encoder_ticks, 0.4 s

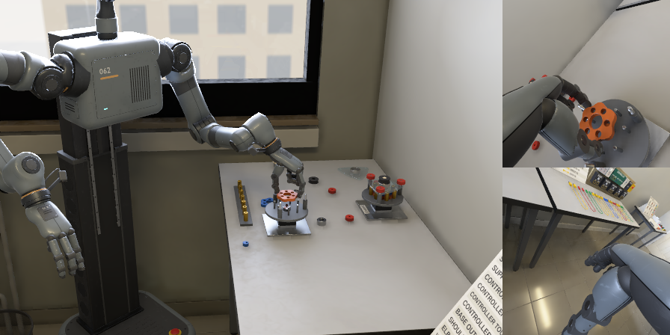R joints -10 117 -38 124 6 -14 102, 442 -406 158, 0 0 -100, 100 0 0, 96, tips 17 -13 122, 29 106 123, 6 107 125, -18 107 121. L joints -1 22 -14 115 -7 -83 50, 519 307 119, 1 1 -100, -85 -52 -1, 36, tips 16 -10 123, 27 -82 125, 6 -44 69, -13 -41 62. Torso joints 739. Base. Camera 1541 -895 883, -64 65 -40, 71 71 1
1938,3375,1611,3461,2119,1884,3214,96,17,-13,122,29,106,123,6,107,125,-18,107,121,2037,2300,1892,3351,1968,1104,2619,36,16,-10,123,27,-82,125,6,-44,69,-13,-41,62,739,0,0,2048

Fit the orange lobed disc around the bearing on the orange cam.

1939,3374,1610,3461,2116,1884,3216,96,17,-13,122,29,106,124,6,107,125,-18,107,121,2030,2300,1886,3340,1966,1119,2626,21,17,-13,123,27,-78,125,6,-44,70,-13,-41,62,739,0,0,2048
